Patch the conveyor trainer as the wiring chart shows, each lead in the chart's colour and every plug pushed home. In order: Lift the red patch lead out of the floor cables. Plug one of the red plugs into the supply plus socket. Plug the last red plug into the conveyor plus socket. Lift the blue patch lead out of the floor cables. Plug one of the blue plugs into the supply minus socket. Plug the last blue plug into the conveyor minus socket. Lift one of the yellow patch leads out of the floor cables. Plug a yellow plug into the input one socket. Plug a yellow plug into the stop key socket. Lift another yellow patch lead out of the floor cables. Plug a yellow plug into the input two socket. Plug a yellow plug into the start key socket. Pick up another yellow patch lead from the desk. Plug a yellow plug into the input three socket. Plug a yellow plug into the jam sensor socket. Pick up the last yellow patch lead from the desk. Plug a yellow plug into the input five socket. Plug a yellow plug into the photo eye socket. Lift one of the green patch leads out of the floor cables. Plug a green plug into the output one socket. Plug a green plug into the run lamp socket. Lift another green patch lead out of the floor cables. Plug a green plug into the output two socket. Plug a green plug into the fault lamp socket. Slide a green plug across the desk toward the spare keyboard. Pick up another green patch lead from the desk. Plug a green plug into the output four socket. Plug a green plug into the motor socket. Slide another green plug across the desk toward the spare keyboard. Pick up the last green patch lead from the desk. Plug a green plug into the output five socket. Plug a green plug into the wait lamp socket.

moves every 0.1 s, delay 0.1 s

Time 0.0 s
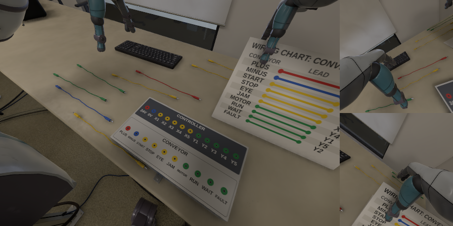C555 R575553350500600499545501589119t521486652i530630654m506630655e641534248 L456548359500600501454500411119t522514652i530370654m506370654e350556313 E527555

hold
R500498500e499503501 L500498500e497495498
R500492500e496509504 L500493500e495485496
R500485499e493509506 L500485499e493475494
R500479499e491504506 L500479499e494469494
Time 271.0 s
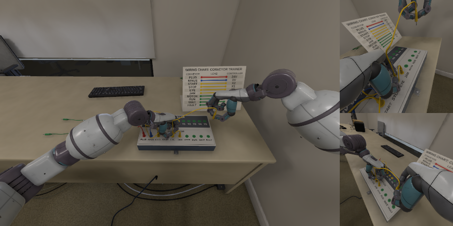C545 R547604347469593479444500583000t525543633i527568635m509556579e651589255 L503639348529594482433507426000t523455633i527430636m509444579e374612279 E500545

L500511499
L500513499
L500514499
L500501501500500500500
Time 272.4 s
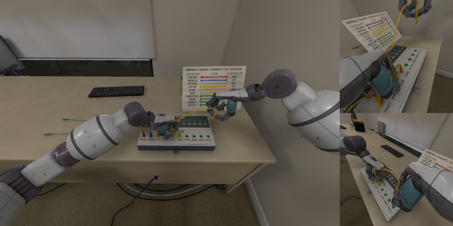C545 R547604347469593479444500583000t525543633i527568635m509556579e651589255 L503640348529594481433506426000t524456632i527429635m509445584e374612278 E500545

Lt500510502i498488501m500500507
Lt500508501i499494501
Lt500506501i500499500
Lt500505501
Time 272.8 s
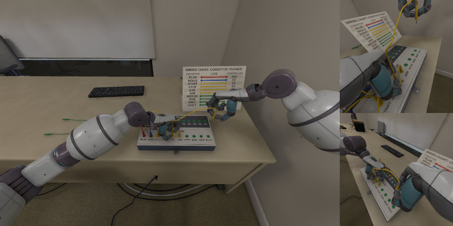C545 R547604347469593479444500583000t525543633i527568635m509556579e651589255 L503640348529594481433506426013t525465633i526417635m509446592e374612278 E500545

hold
Rt501518492i504482489 Lt499502501i500501500
L500499500
L499497501
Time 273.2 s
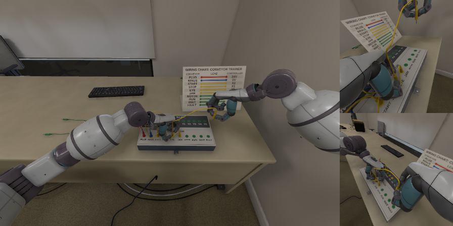C545 R547604347469593479444500583000t525543633i527568635m509556579e651589255 L503640348529594481433506426014t525467633i526419635m509446593e374612278 E500545

L497493502t499501500
L494488504t499500500
L491480507t499498500
L488474509
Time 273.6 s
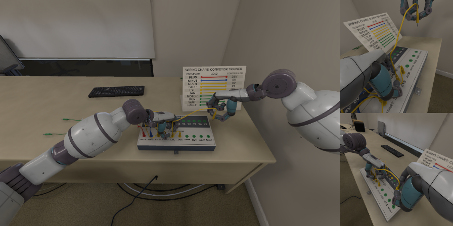C545 R547604347469593479444500583000t524544634i527569636m509556579e651589255 L501635350529594481433506426014t524467634i526419635m509446593e373610279 E500545

L487467510t500498499
L486460510
R499499503 L488453509
R496498506 L489450508
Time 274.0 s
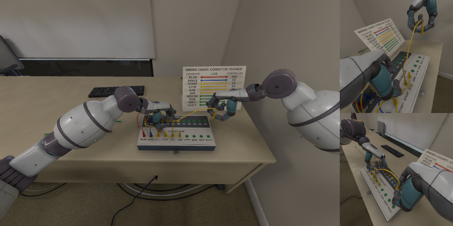C545 R547604347469593479444500583000t524544634i527569636m509556579e651589255 L496622353529594482433506426012t524465633i526419635m509446593e371605282 E500545

R491497515500499500500 L485455512499499500500e493476513
R487496525 L479465517498498500500
R480493535501498500500 L470479523497497500500
R474491542501498500500 L462491528497496500500
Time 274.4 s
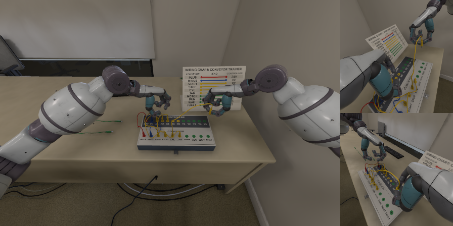C545 R543603355469593479443500582000t524544634i527569636m509556579e646592262 L488605359529594481434505425012t524465633i526419635m509446593e368596287 E500545

R468489543502497500500 L458498532496495500500
R464488540502497500500 L458501532496495500500
R460488532502497500500 L465502526497496500500
R456488523502497500500 L473502519498497501500
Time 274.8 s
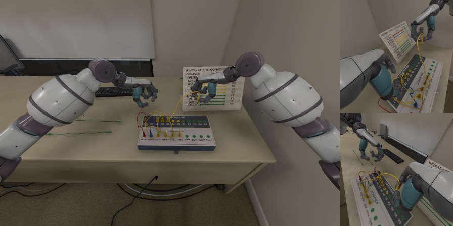C545 R530598372470593479439499580000t524544634i527569636m509556579e632595281 L472604371531593478439501421012t524465633i526419635m509446593e364591286 E500545

R457492513503497500500 L484501512
R462501505503497500500 L492500506
R473517501502498500500
R484532499501499501500 L500500500500499500500
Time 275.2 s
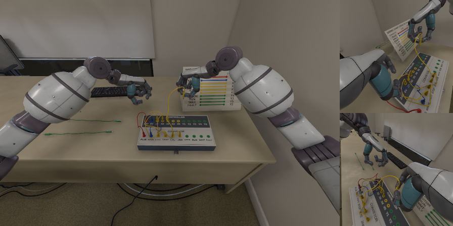C545 R512598377471594480435497576000t524544634i527569636m509556579e617597294 L466604376530592477441499420012t524465633i526419635m509446593e363590286 E500545

R493545499
R498553499e501520483
R500553500501500500500
R501551500
